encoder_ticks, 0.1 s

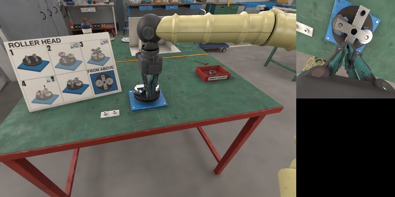R joints 121 41 77 117 -66 -87 -118, 606 -88 923, 0 0 -100, 18 -98 0, 8. Torso joints 405. Camera 134 -13 1264, 76 -11 -64, -14 -99 0
3426,2513,2929,3375,1303,1053,708,8,405

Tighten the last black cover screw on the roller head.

3457,2499,2892,3371,1320,1080,996,0,404
